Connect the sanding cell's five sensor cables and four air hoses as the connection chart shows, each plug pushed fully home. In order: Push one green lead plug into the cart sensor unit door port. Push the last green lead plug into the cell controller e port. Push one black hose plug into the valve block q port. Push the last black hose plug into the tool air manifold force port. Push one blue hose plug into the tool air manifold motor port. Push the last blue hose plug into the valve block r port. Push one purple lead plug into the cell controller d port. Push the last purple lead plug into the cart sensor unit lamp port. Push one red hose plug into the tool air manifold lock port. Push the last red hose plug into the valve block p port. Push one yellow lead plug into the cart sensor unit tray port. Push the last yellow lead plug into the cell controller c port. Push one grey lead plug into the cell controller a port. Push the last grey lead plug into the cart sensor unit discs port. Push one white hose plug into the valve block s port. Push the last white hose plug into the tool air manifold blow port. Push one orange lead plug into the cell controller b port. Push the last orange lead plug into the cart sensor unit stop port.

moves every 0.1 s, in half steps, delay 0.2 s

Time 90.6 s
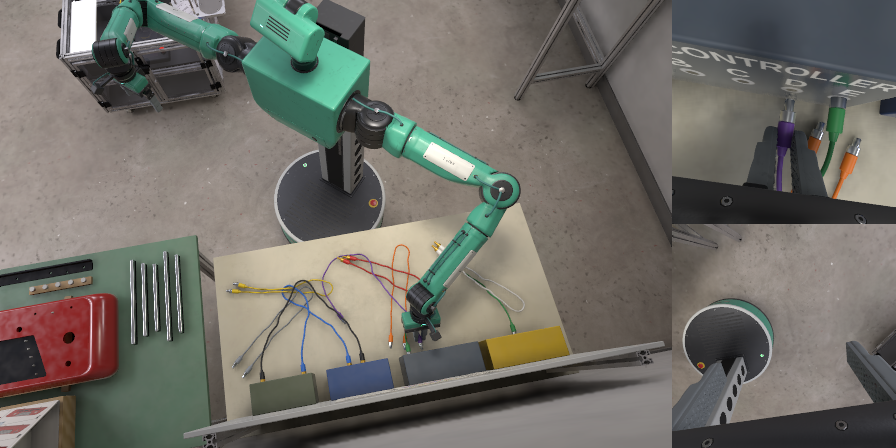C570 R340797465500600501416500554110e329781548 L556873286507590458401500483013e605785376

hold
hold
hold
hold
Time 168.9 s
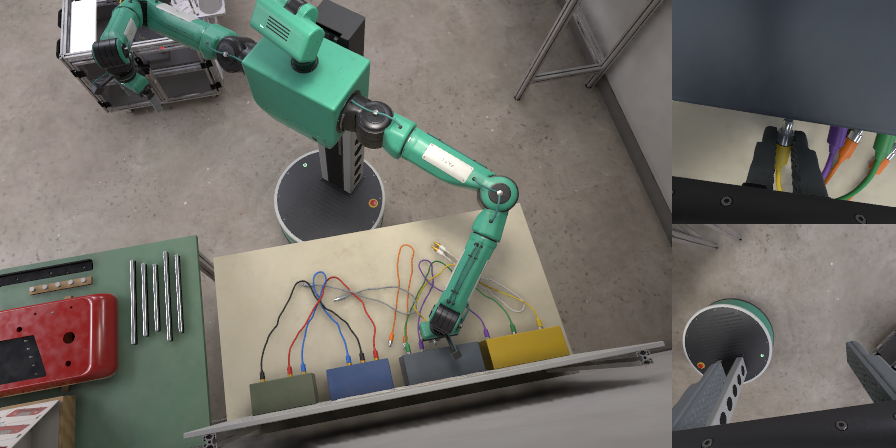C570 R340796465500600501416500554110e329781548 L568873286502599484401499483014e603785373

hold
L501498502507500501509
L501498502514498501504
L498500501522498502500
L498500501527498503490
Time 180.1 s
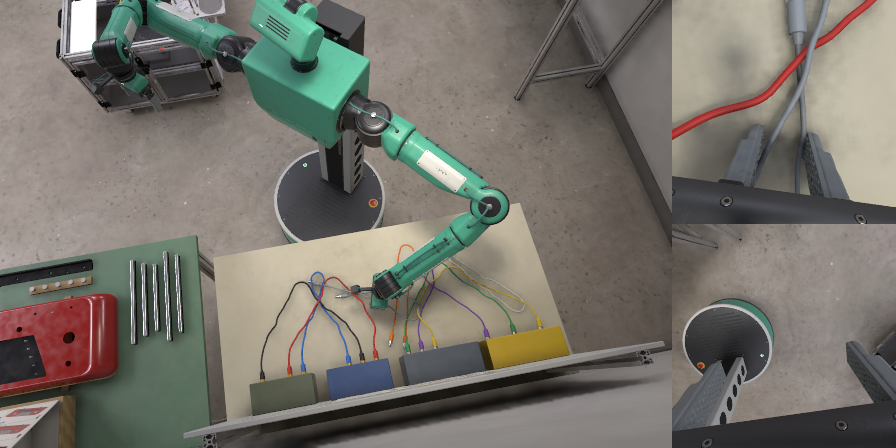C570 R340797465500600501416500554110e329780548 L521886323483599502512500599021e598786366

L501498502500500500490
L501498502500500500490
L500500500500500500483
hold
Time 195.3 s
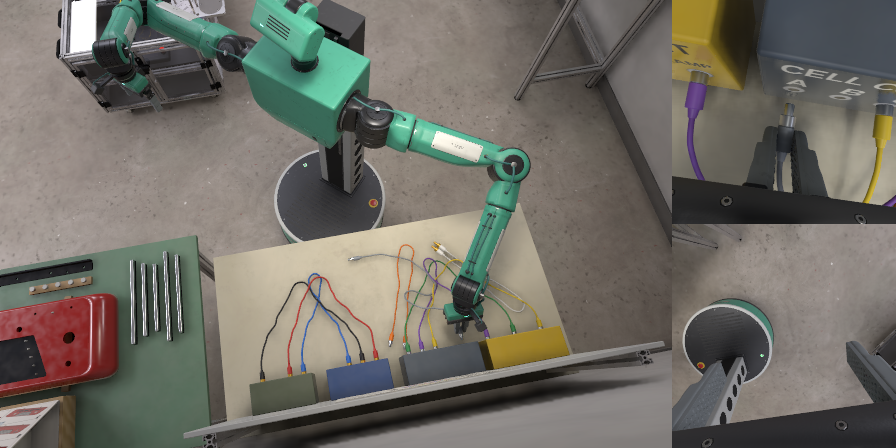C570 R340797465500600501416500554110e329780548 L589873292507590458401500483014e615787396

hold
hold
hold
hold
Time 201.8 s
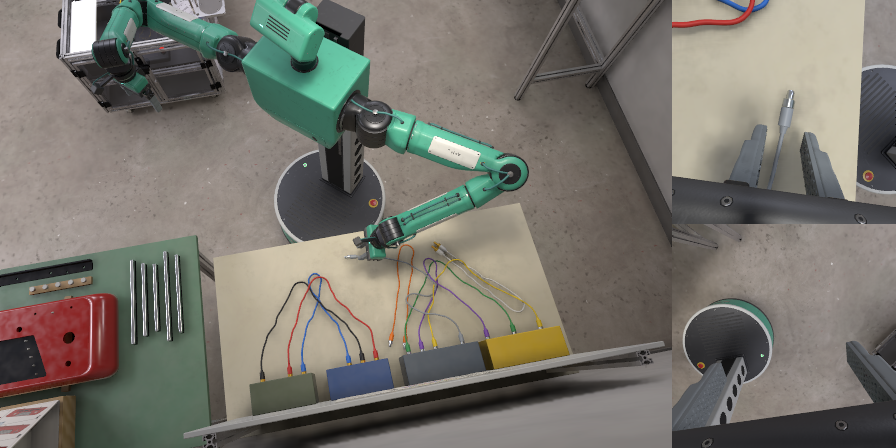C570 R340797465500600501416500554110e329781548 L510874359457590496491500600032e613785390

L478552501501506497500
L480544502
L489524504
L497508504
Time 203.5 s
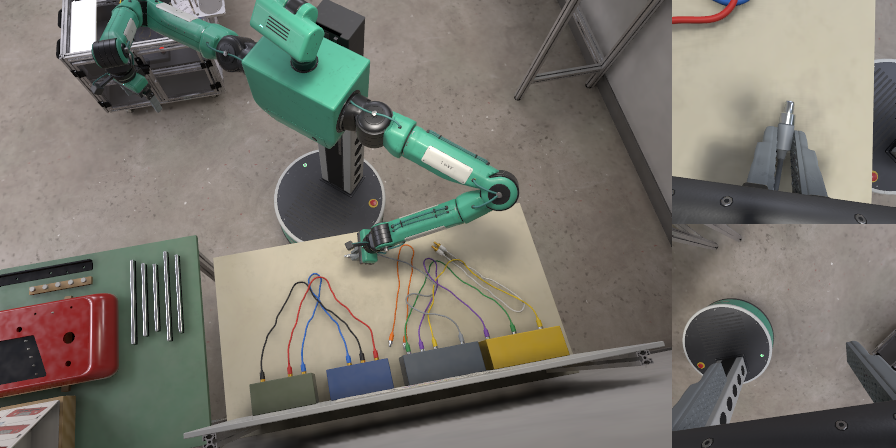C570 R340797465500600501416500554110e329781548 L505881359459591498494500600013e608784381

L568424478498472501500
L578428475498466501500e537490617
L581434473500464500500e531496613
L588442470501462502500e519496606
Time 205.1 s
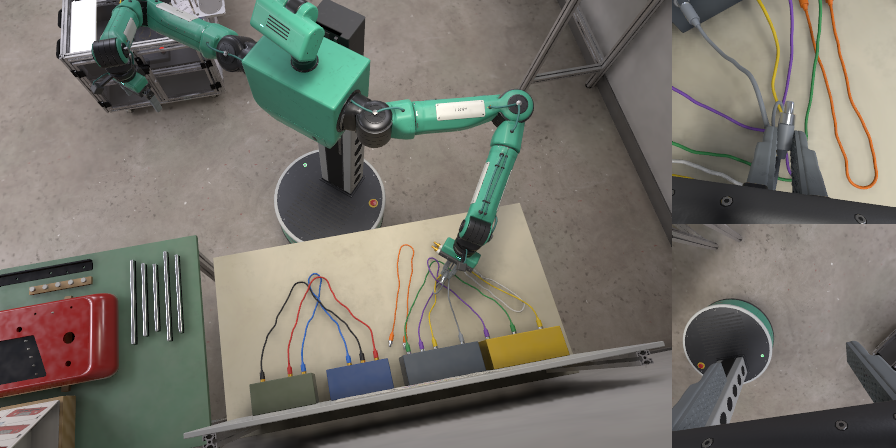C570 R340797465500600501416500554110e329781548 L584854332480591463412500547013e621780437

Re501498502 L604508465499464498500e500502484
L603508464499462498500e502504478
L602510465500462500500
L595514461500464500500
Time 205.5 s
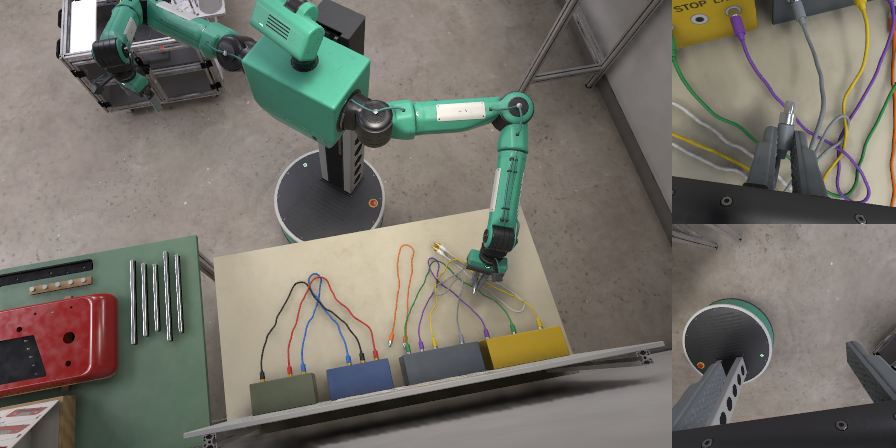C570 R340797465500600501416500554110e329781548 L607856324491591459402499521013e621781434

L587520459499468498500
L575524458499470498500
L568530458499474498500e496518447
L561532457499482498500e494522448
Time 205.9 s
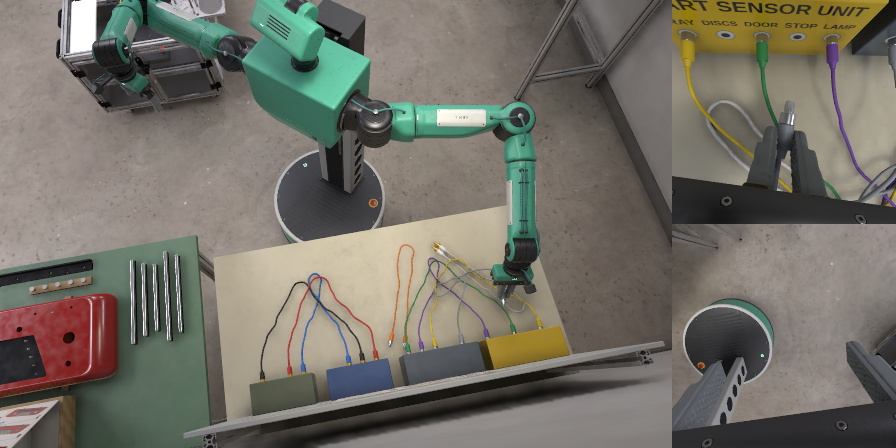C570 R340796465500600501416500554110e329781548 L627860315502591458400499495013e621782424

L552534458499490498500
L537536464
L522534470
L511524478
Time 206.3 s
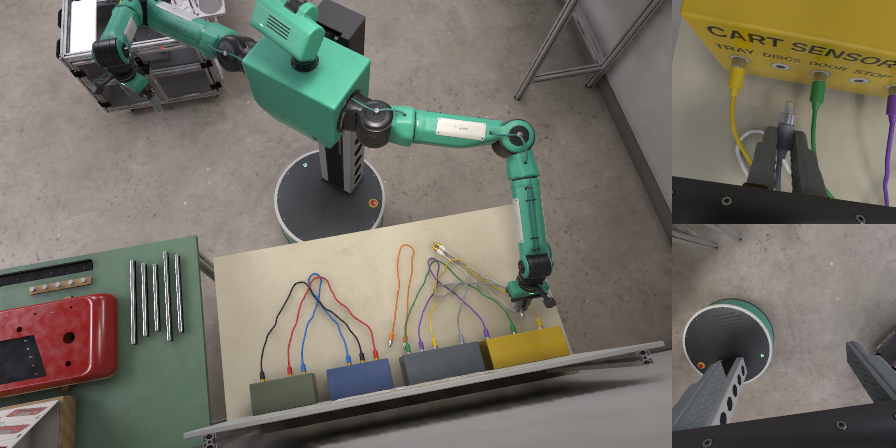C570 R340796465500600501416500554110e329780548 L640868305507591459401500483013e619786412

L505514488
hold
hold
hold
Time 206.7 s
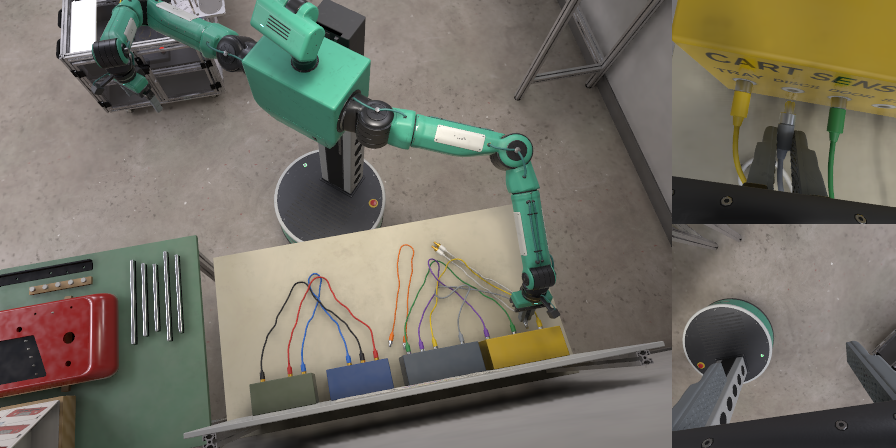C570 R340797465500600501416500554110e329780548 L642873301507591458401500483013e618788407

hold
hold
L497498504
hold
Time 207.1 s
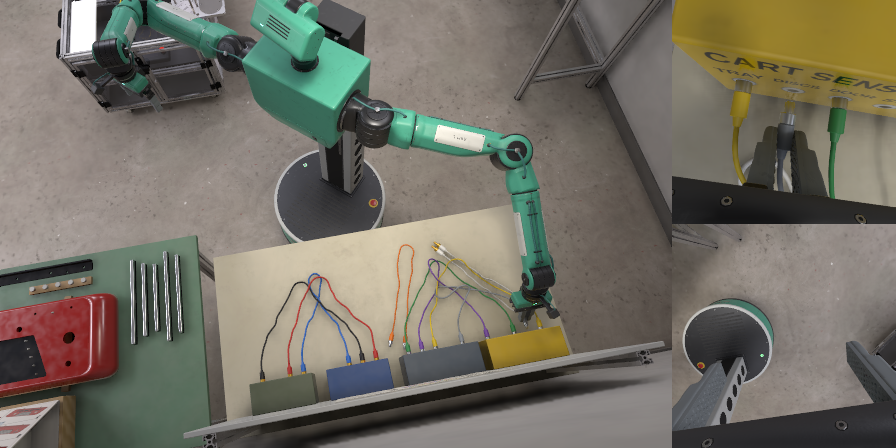C570 R340797465500600501416500554110e329780548 L642873301507591458401500483013e618788407

hold
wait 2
L500498500498500501500
L502498495
L502498492496498500500
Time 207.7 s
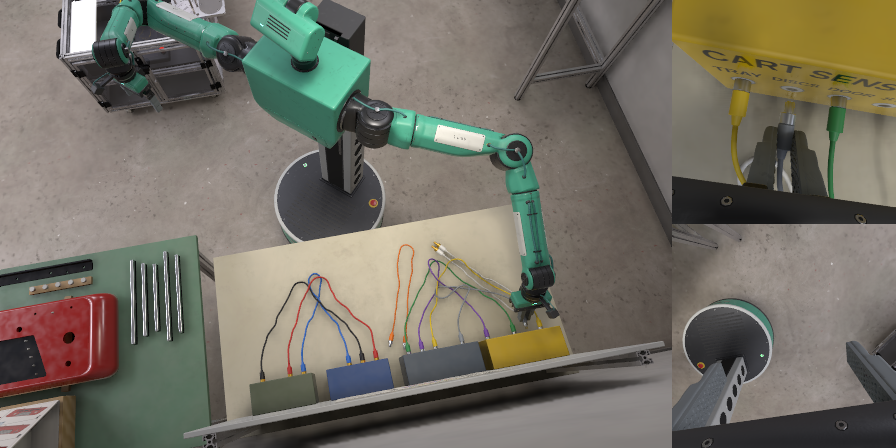C570 R340797465500600501416500554110e329780548 L642873301507591458401500483013e618788407

L502498492
L503498496
L502498495
L501498493
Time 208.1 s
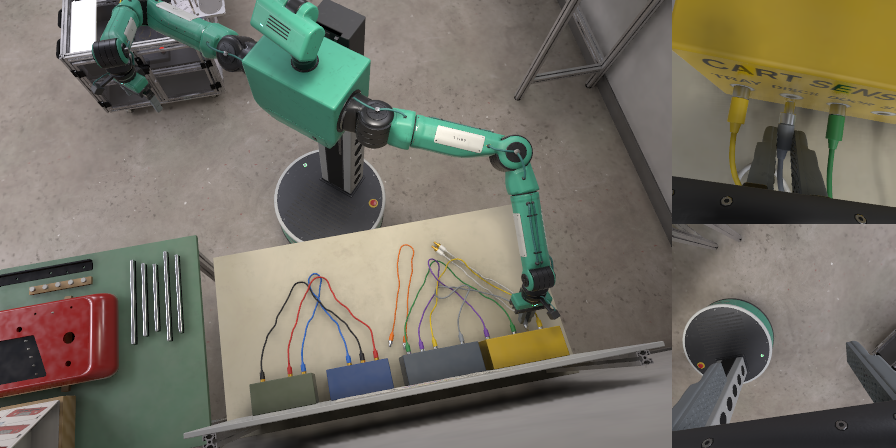C570 R340797465500600501416500554110e329780548 L642873299507590456402499482013e618788406

L500496491
L503498489
L503498489
L504498486
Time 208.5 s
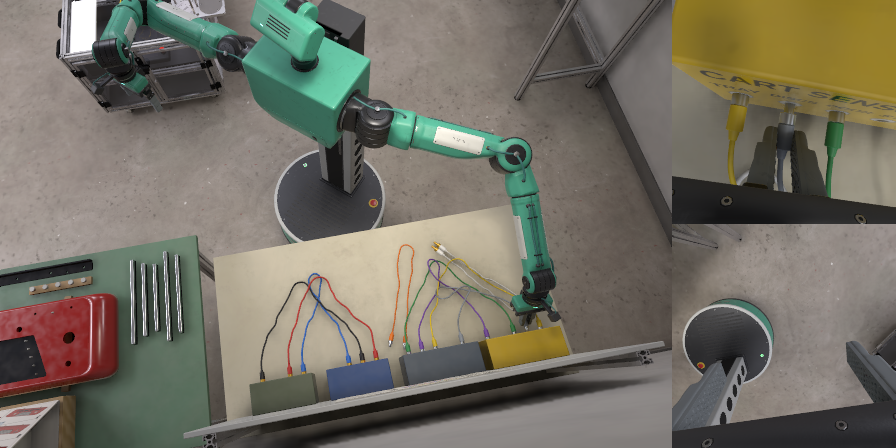C570 R340797465500600501416500554110e329780548 L643873297507590457402499482013e617788404

L505498484
L506498481
L505498479
hold
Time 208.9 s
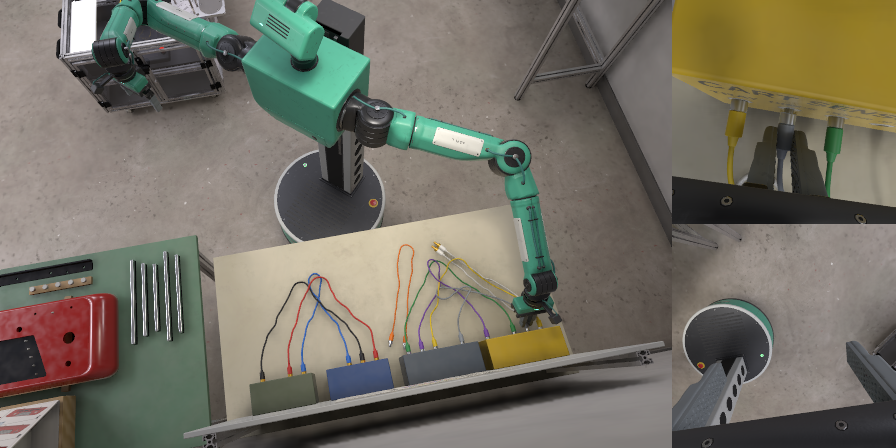C570 R340797465500600500416500554110e329780548 L643873296507590458402499482013e616788401

L504498486
hold
hold
L503498494
L503496501495500498513
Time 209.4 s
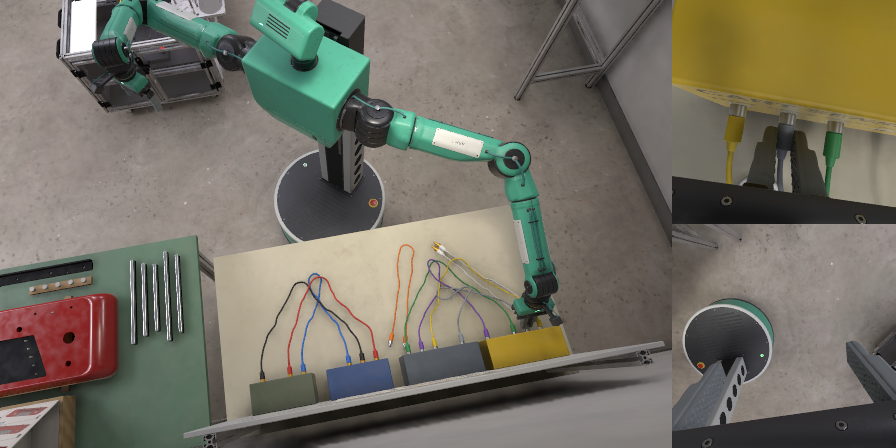C570 R340797465500600500416500554110e329780548 L643873295507591458402499482013e616788401

L501496502
hold
hold
L500494504
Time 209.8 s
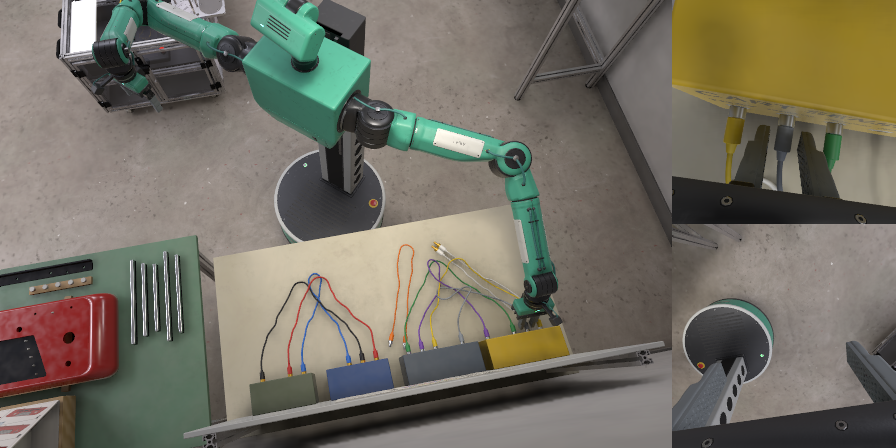C570 R340796465500600501416499555110e329780548 L643873295507590457402499483026e617788402

L499486507
L498474513
L490460528500502500500
L483450544500510500503
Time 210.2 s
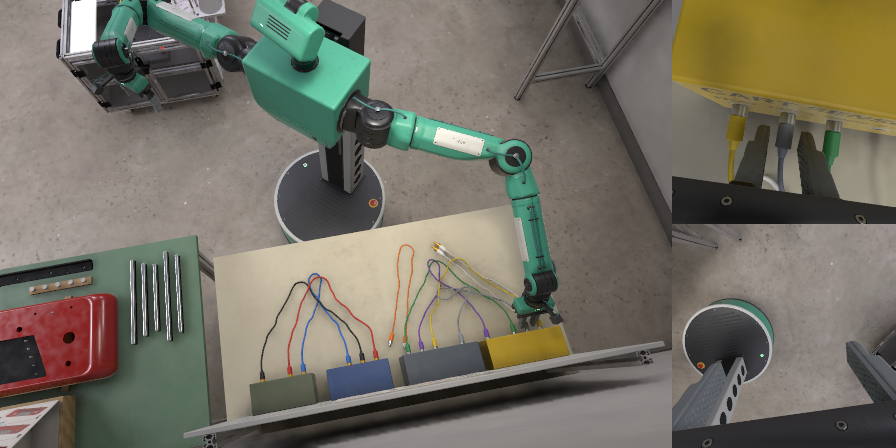C570 R340796465500600501416500554110e329780548 L643870296507590456402499482026e617788404

L474458556500528500500
L467474560500548500500e509516566
Re498504496 L462486555500558500500e505524559
L460494552502560499505e502522549
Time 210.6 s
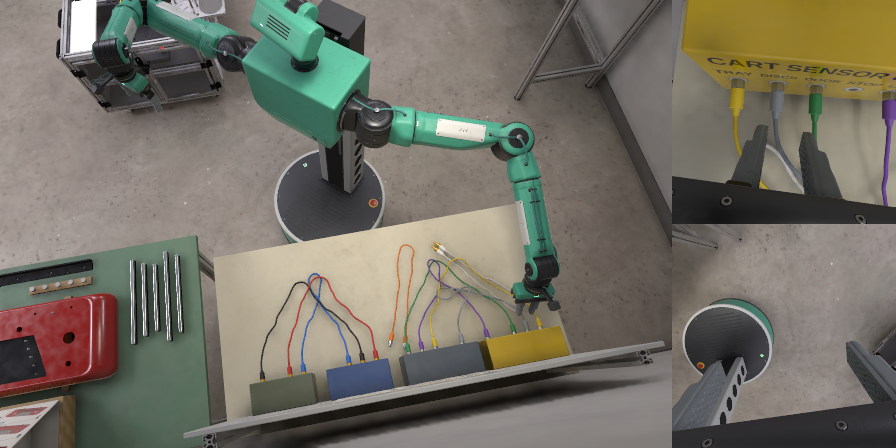C570 R340797465500600501416500554110e329780549 L637862307499590456400500503029e620787419

Re499504498 L458494548502558499500
L453494547500558500503
L451498548501560502500
L453500547503558501503
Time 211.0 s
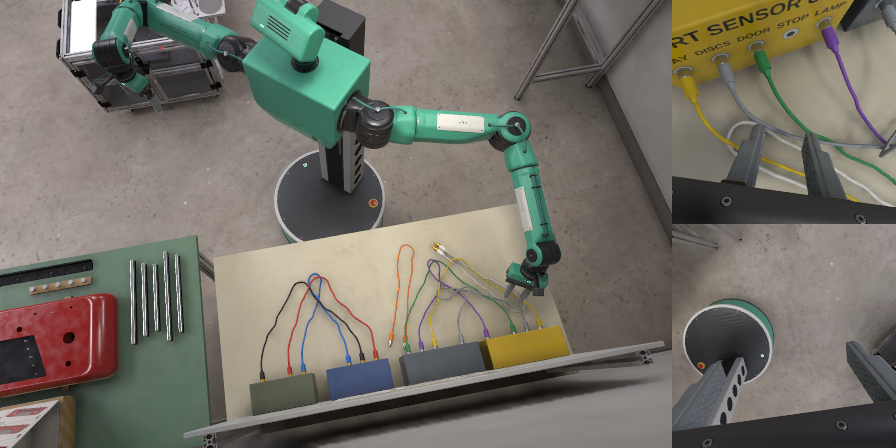C570 R340796465500600501416500554110e329781548 L628861318480590461411501546037e621791428

L453498544500558500500
L451498543500558500503
L451498543502558499500
L452500545502558499503e499508503
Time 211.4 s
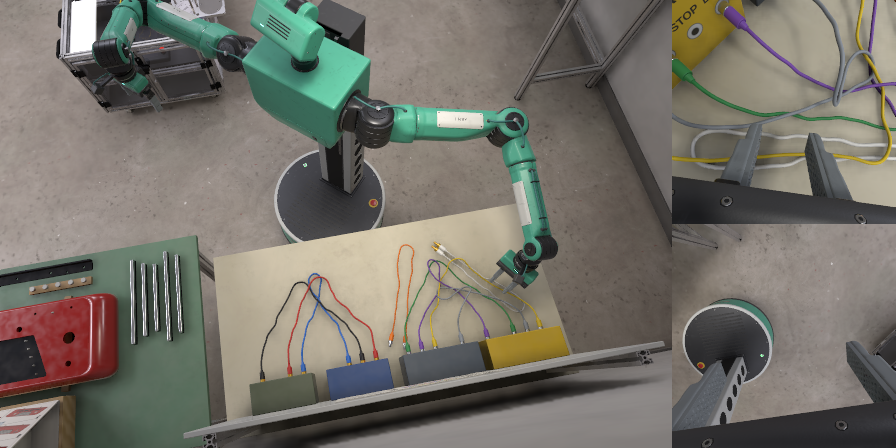C570 R340797465500600501416500554110e329781548 L618861328466590474440500580043e620793431

L452500545500560500500
L452500545500560500503
L452500545500558500500
L453504544500556500503
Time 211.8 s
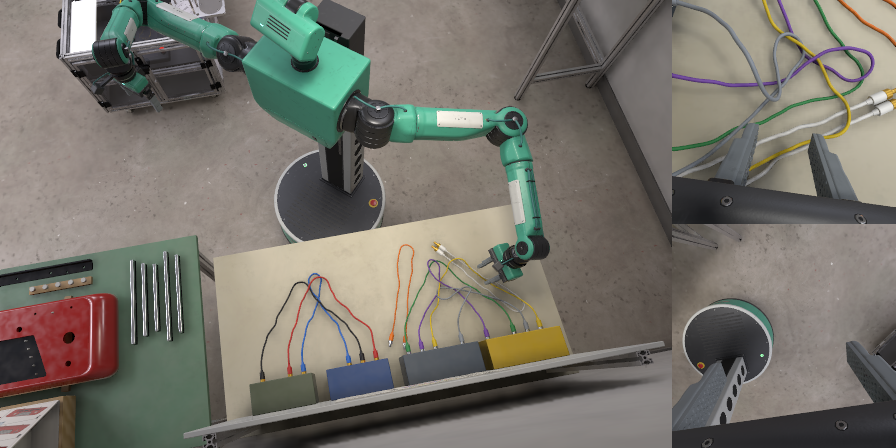C570 R340796465500600501416500554110e329781548 L607861337458591492481500598049e620793432

L453510544502558499500
L453514544501558497500
L457518542499558498500e501498493
L460524543500558500504e500504491
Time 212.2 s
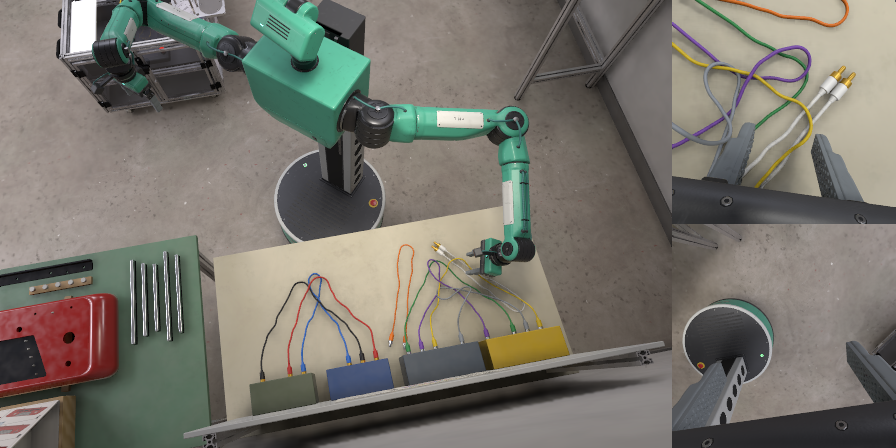C570 R340797465500600501416500554110e329781548 L597863347460591511525500597052e621791431

L460532543500554500500
L460536540500548500500
L470532533500530500500
L480522522500512500500
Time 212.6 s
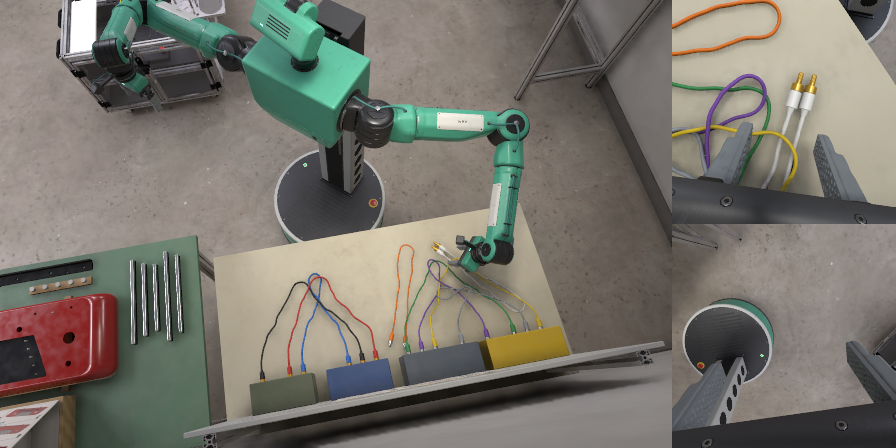C570 R340797465500600501416500554110e329780548 L588870356467591526562500578056e621791429

L491510512
hold
hold
hold
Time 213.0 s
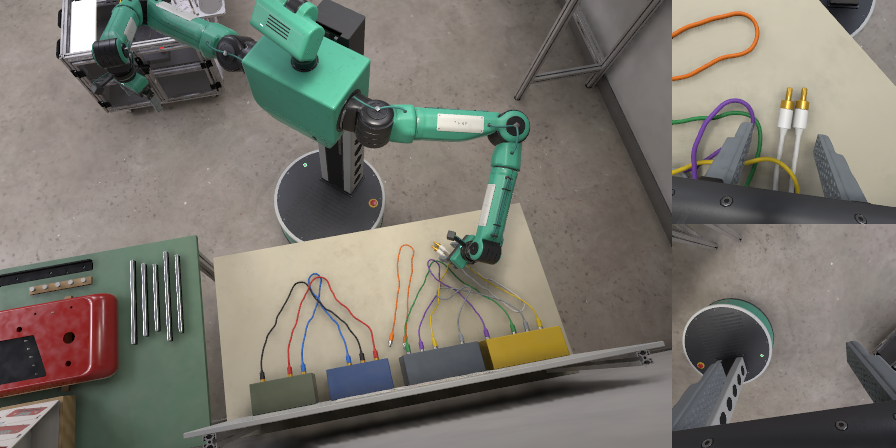C570 R340797465500600501416500554110e329780548 L585873359469591527566500575056e621791429

L501498502
L501498502502500499488
L496504502505500493500
L492508502509500484474
L490510503513500477500
L490510503516500475491e498486451
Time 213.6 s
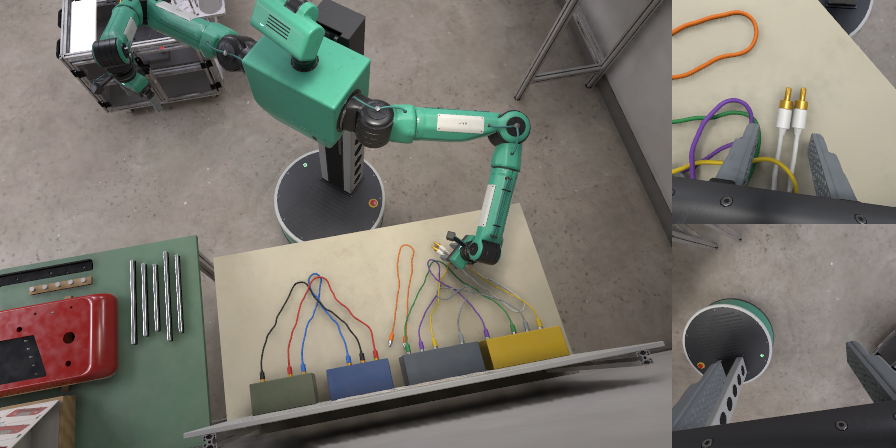C570 R340796465500600501416500554110e329780548 L585874359472591530566495575034e621789425

L490512503518500474500e495488441
L491512505517502472500e491488434
L489514506517502472500e489490435
L491518509515502478500
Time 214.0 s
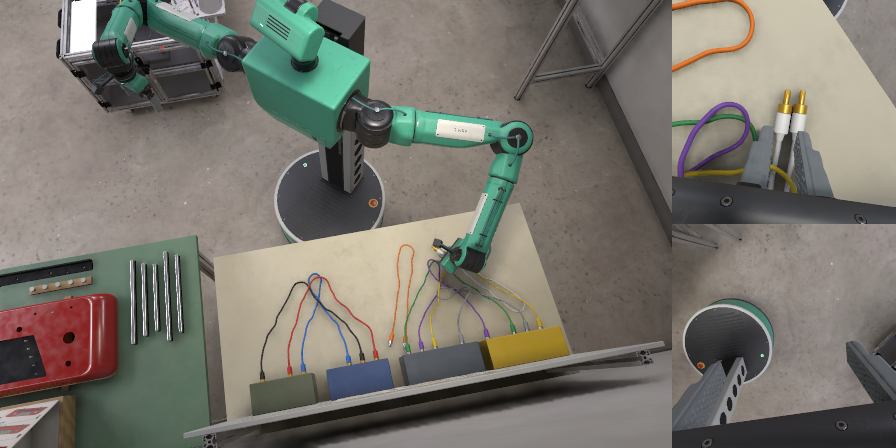C570 R340797465500600501416500554110e329781548 L582877360491591541563474573020e619786412

L496524514508502486500
L498528517
L501520513
L502510508500500500493
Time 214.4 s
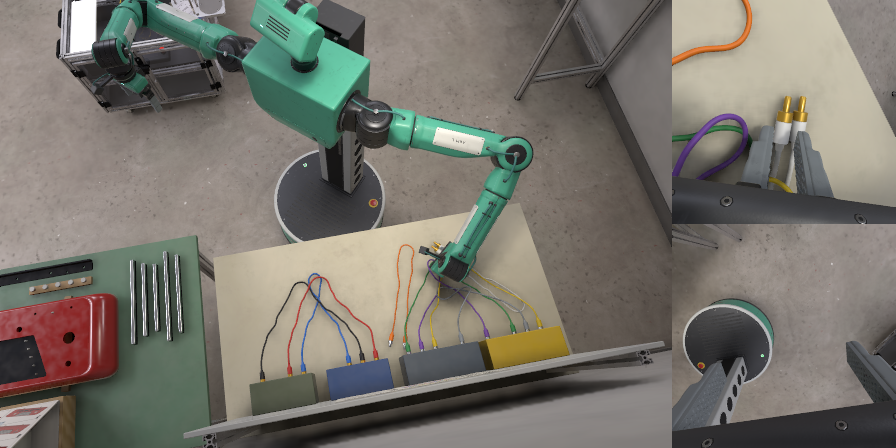C570 R340797464500600501416500554110e329781548 L581882362504587549559459569020e617785404

hold
L498500501498500501500
L495498496494500506500
L490498490488500511500
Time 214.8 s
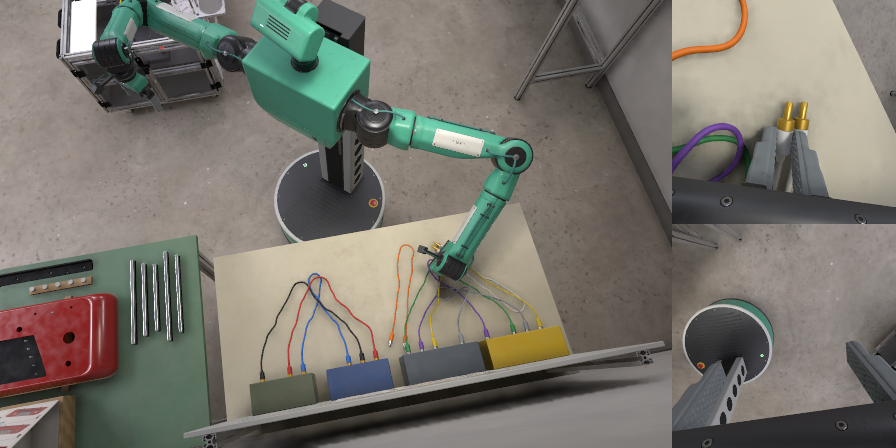C570 R340797465500600501416500554110e329781548 L581884363504587549559458569014e617785404

L489498488484500513500
L490498490484500513509
L494498494
hold
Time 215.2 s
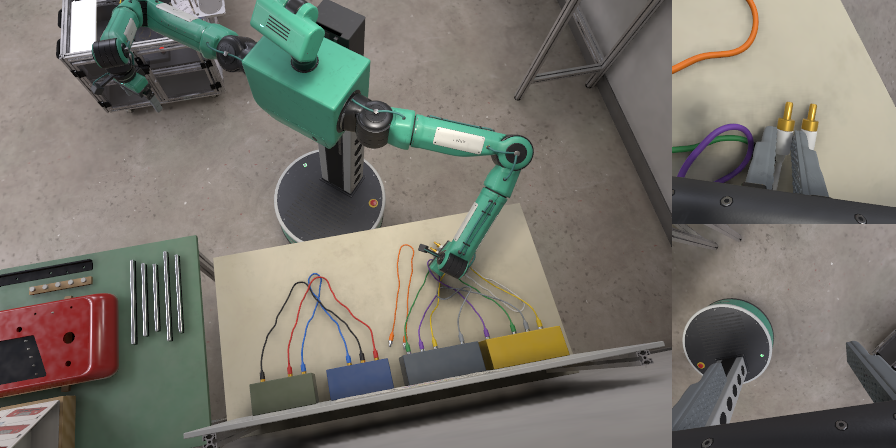C570 R340797465500600501416500554110e329781548 L579884360497591541562469572016e619786408

L500498500
L500498500496500502500e501508511
L503502501488500511500e506512536
L505506502478500519500
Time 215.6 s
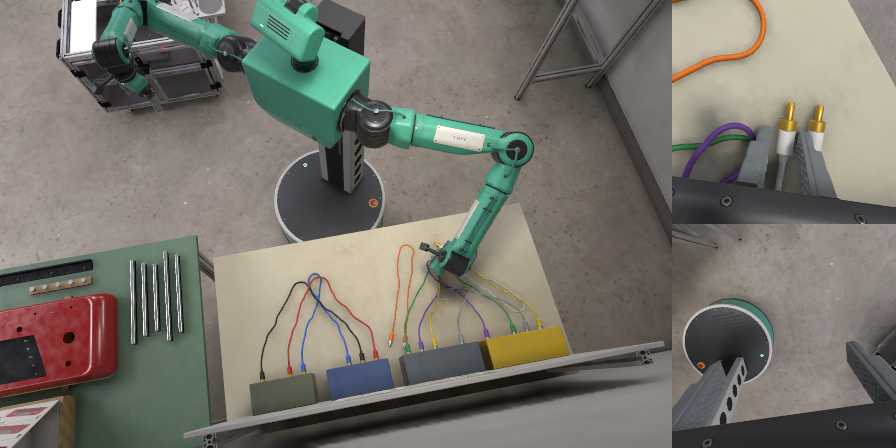C570 R340797465500600501416500554110e329781548 L578883360495592539563473573024e619786410

L506508499473500522500
L506508499477500520500
L504506498484500513500
L504504498492498507477
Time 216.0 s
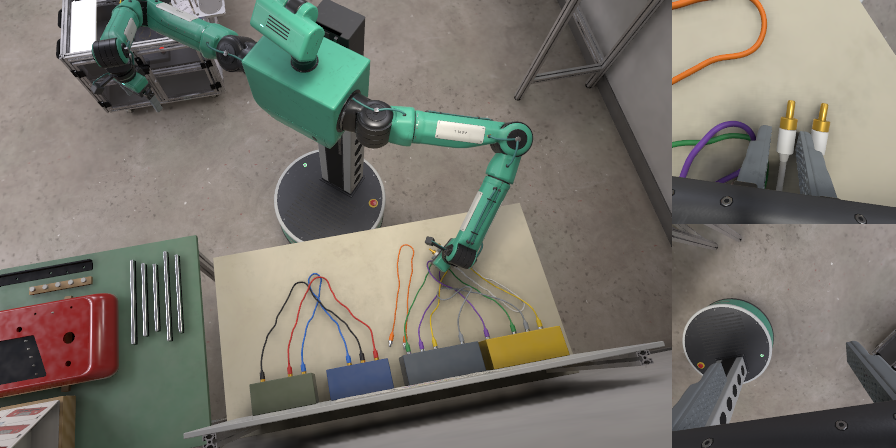C570 R340797465500600501416500554110e329781548 L579885360482595524565493575023e620789423

L504504498496498502500
Le499508503
L503502501
L503500501
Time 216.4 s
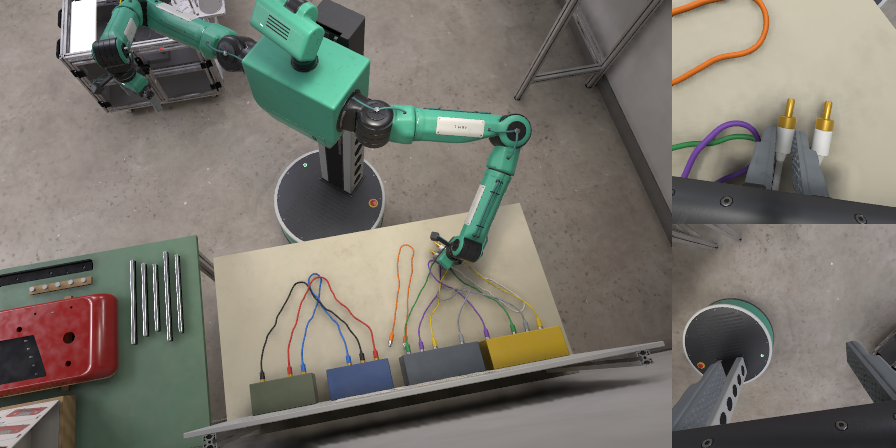C570 R340797465500600501416500554110e329781548 L579885359477596519565501576015e621790426

L503490501
L501474502
L491448496500496500500
L479426487500488500500e501496513
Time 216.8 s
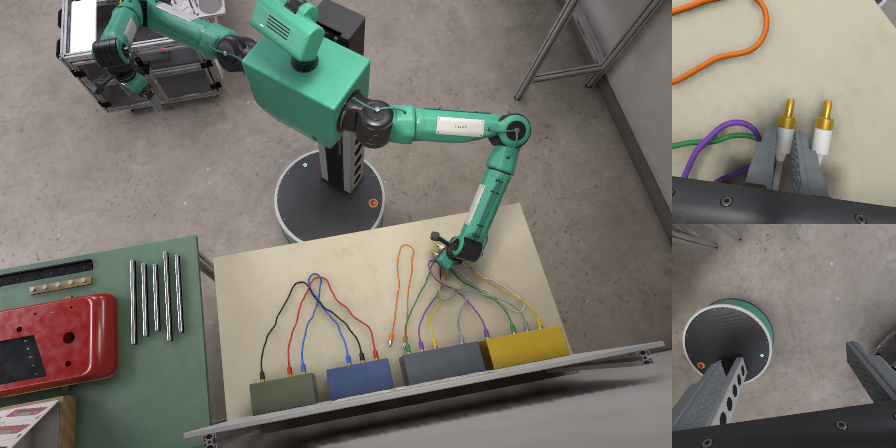C570 R340797465500600501416500554110e329781548 L579884359478596519565500576015e621789427

L466420475500470500500
L453422464501452502500
L442424457501444502500
L438430454501442502500e499504478
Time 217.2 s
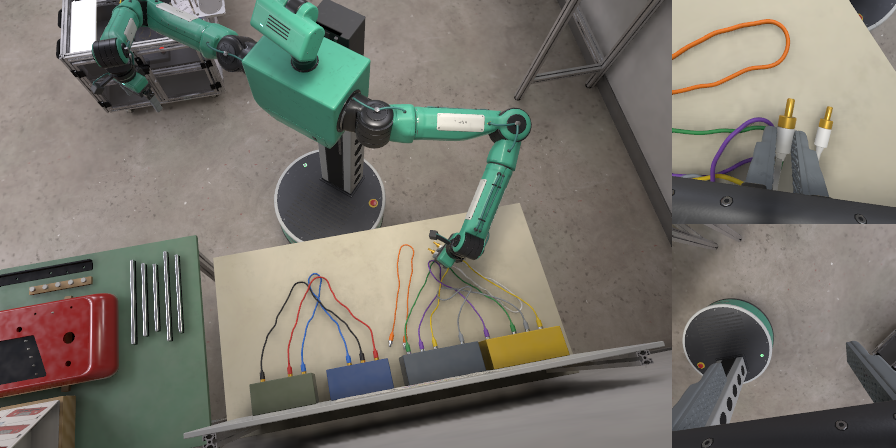C570 R340797465500600501416500554110e329781548 L574868355475596514551500586015e621788428

L434442450501440502500e498510467
Re500500500 L428454444500440500500e497504449
L422470440498442501500e493498433
Re498506496 L421486439499442503500e491496425
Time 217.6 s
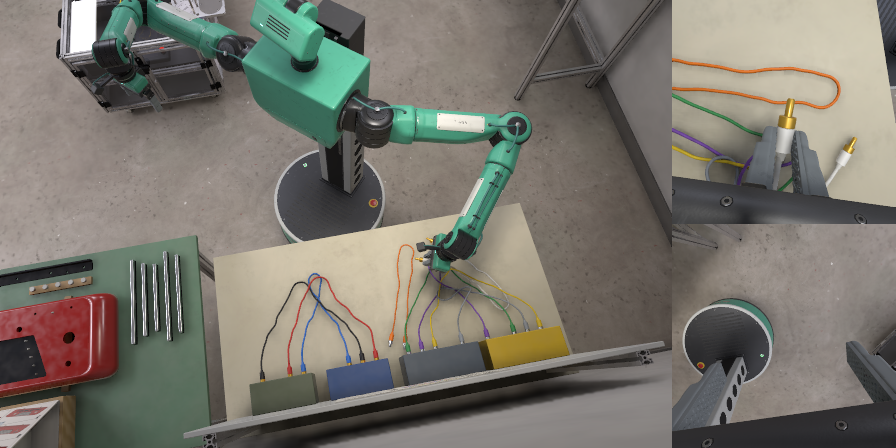C570 R340796465500600501416499554110e329780548 L559854343471596502509500600015e620789420

L418496438499440503500e485488415
L418504438500440500500e477494405
L418504438500440500500
L421506439499440503500
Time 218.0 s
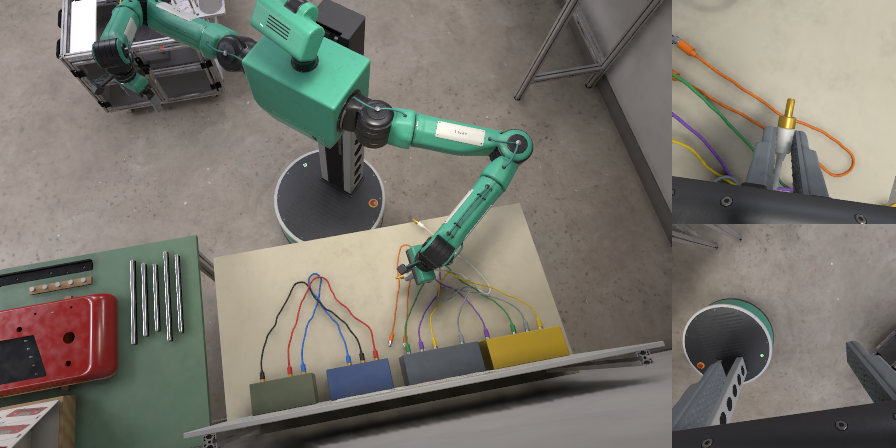C570 R340797465500600501416500554110e329780548 L541852330473596489464500593015e616788401

L422508440499440503500
L419506440500440500500
L419506440500442500500
L421508439500442500500
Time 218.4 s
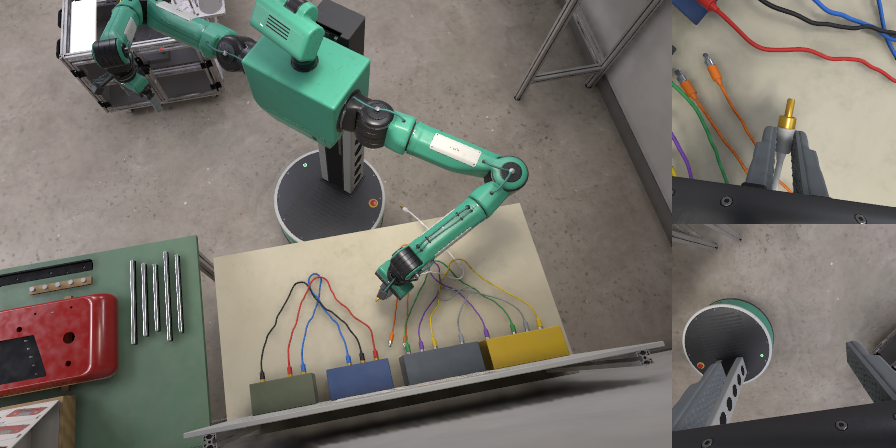C570 R340797465500600501416500554110e329780549 L523854316480596479427500568015e606784378

L423508440500440500500
L423508440498442501500
L433514441498446501500e409492422
L440520442499450503500e411492430
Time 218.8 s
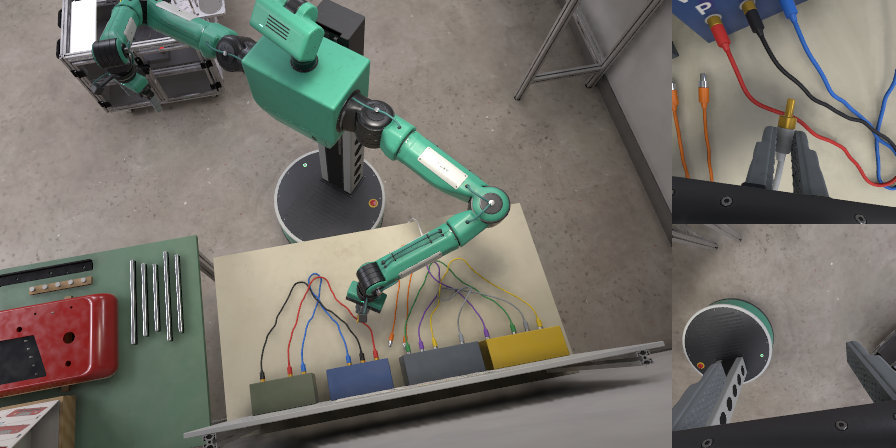C570 R340797465500600501416500554110e330779549 L505856302492596472404501530015e588782356

L450524443498454501500
L458530445500460500500
L464536447500472500500
L472536449498486501500
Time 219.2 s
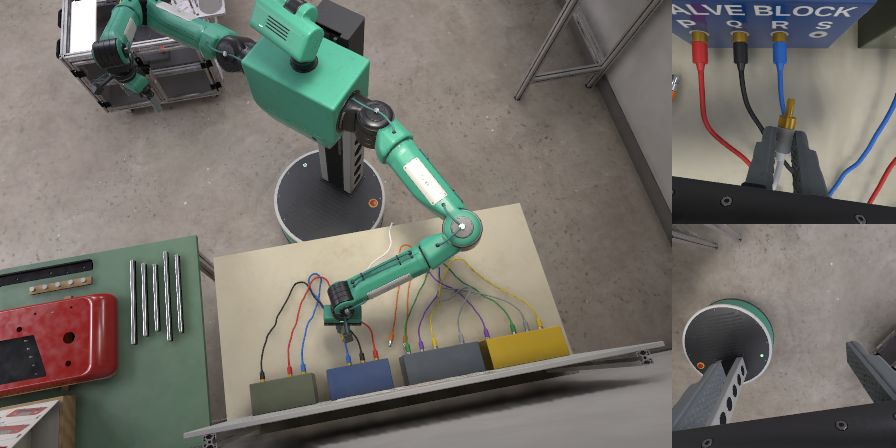C570 R340797465500600501416500554110e329780549 L493862288503596471400501493015e569782342

L483534457
L493532467
L500524479
L503516489500500500500
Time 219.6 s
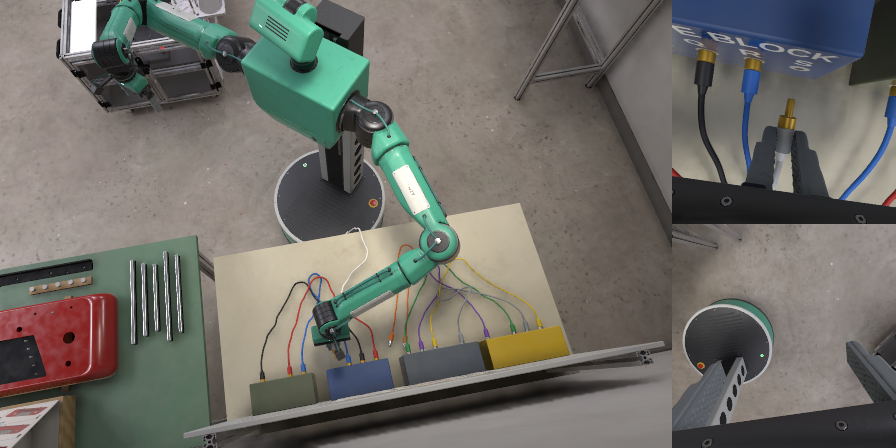C570 R340797465500600501416500554110e330780549 L487870278506596471401501483015e559786338

L503506496
hold
hold
L501498502
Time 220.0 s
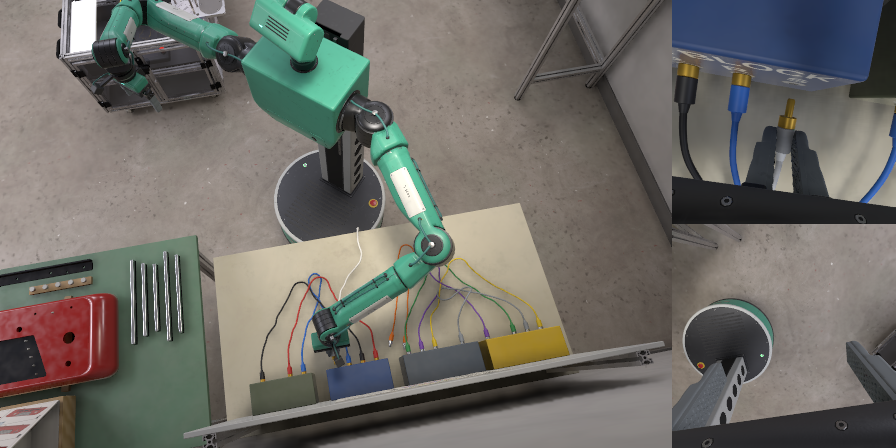C570 R340797465500600501416500554110e330780549 L487873275506596471401501483015e558787337

hold
hold
L503498501
hold
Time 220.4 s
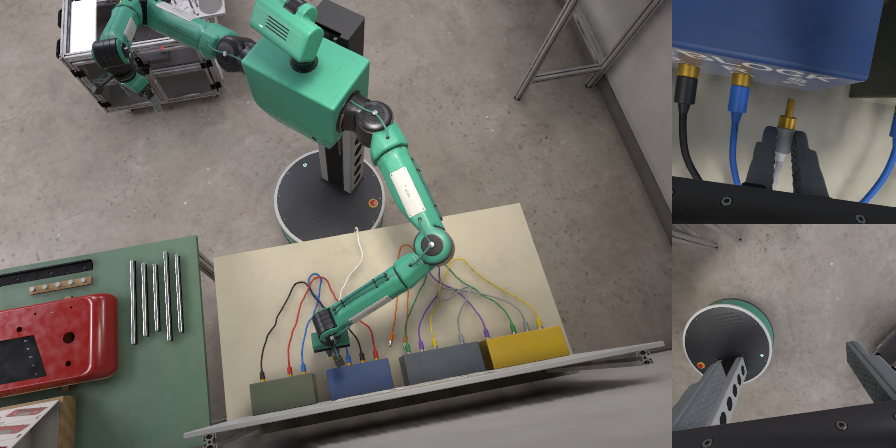C570 R340797465500600501416500554110e330780549 L487873275506596471401501483015e558787337

hold
hold
hold
hold
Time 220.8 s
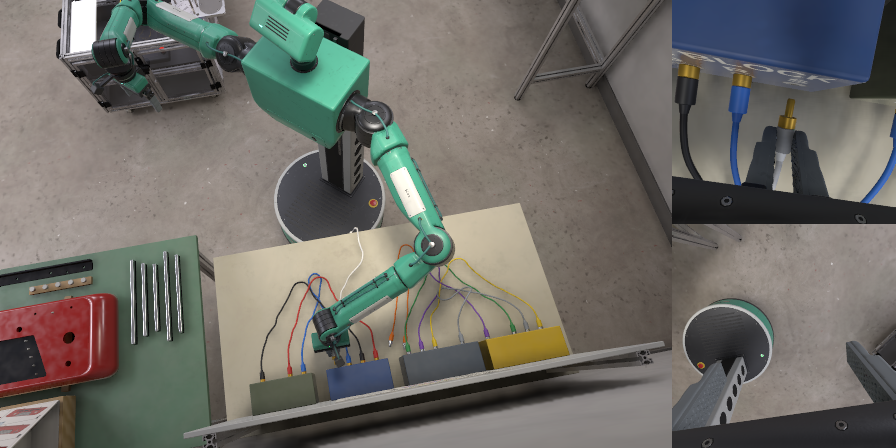C570 R340797465500600501416500554110e330780549 L487873275506596471401501483015e558787337

hold
hold
hold
hold
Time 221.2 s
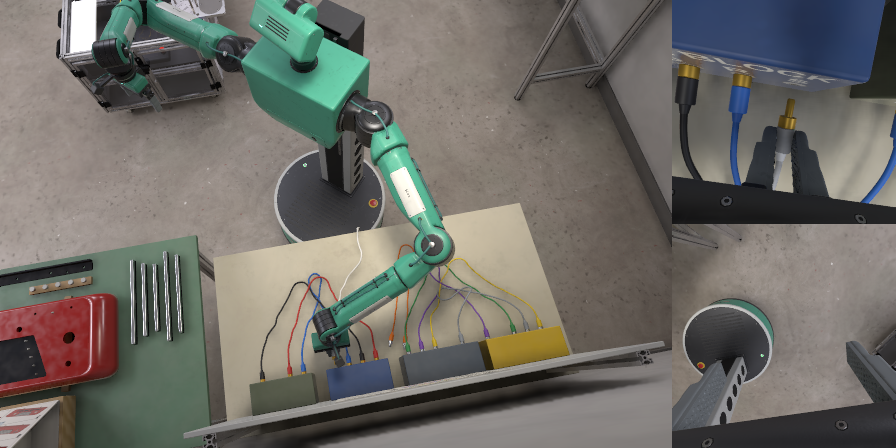C570 R340797465500600501416500554110e330780549 L487873275506596471401501483015e558787337

hold
hold
hold
hold
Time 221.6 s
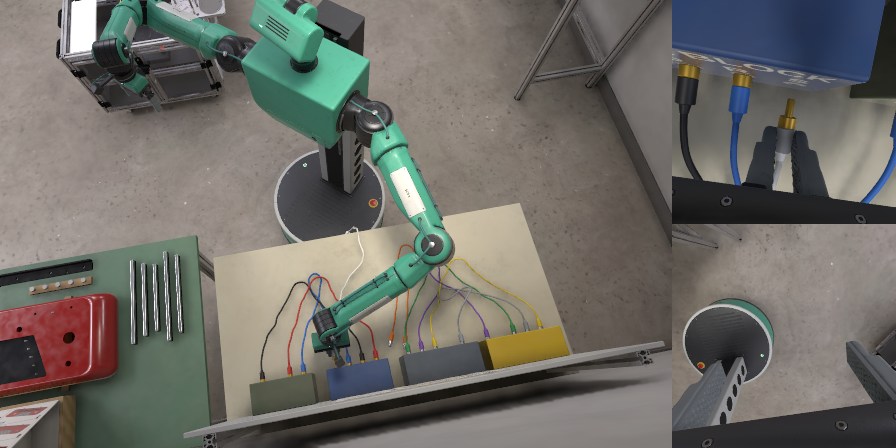C570 R340797465500600501416500554110e330780549 L487873275506596471401501483015e558787337

hold
hold
hold
hold
